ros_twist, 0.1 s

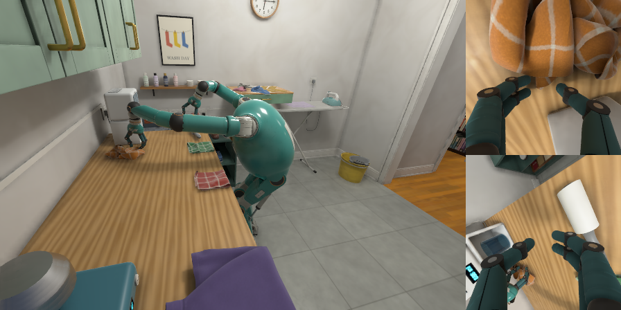R 490 -109 1016, 50 9 -86, -86 1 -50, 27, tips 0 -23 145, 12 21 147, -12 21 147. L 714 207 909, 16 -5 -99, 99 4 16, 40, tips 0 29 146, 12 -28 147, -12 -28 147. Base. Camera 47 1296 1433, 7 -89 -44, -100 -9 3

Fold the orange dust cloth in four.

right_twist: {linear: {x: 0.000, y: 0.000, z: 0.000}, angular: {x: 0.00, y: 0.00, z: 0.00}}
right_gripper: {position: 0.027}
right_thumb: {thumb_x: 0.000, thumb_y: 0.000, thumb_z: 0.000}
right_index: {index_x: 0.000, index_y: 0.000, index_z: 0.000}
right_middle: {middle_x: 0.000, middle_y: 0.000, middle_z: 0.000}
left_twist: {linear: {x: 0.000, y: 0.000, z: 0.000}, angular: {x: 0.00, y: 0.00, z: 0.00}}
left_gripper: {position: 0.040}
left_thumb: {thumb_x: 0.000, thumb_y: 0.000, thumb_z: 0.000}
left_index: {index_x: 0.000, index_y: 0.000, index_z: 0.000}
left_middle: {middle_x: 0.000, middle_y: 0.000, middle_z: 0.000}
cmd_vel: {linear: {x: 0.000, y: 0.000}, angular: {z: 0.00}}
